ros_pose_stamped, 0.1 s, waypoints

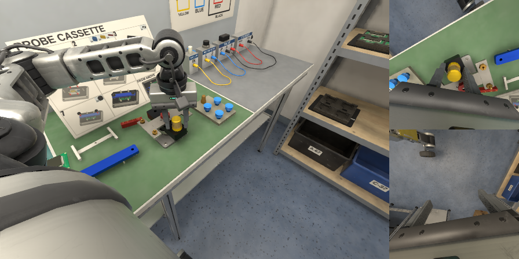R 351 -370 206, 0 0 -100, 97 24 0, 110. L 359 300 84, 0 0 -100, -66 75 0, 41. Base. Head 36 46. Camera 105 48 424, 56 41 -72, 59 -80 0
right_pose: {position: {x: 0.3506, y: -0.3700, z: 0.2063}, orientation: {x: -0.618, y: -0.786, z: -0.002, w: 0.001}}
right_gripper: {position: 0.1100}
left_pose: {position: {x: 0.3595, y: 0.2999, z: 0.0836}, orientation: {x: 0.353, y: -0.936, z: -0.001, w: 0.001}}
left_gripper: {position: 0.0407}
base: {forward: 0.0000, left: 0.0000, turn_left: 0.000}
head: {pan: 0.635, tilt: 0.801}

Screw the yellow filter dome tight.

right_pose: {position: {x: 0.3498, y: -0.3699, z: 0.2065}, orientation: {x: -0.615, y: -0.789, z: -0.002, w: 0.001}}
left_pose: {position: {x: 0.3595, y: 0.3007, z: 0.0838}, orientation: {x: 0.728, y: -0.685, z: -0.001, w: 0.001}}
head: {pan: 0.633, tilt: 0.800}
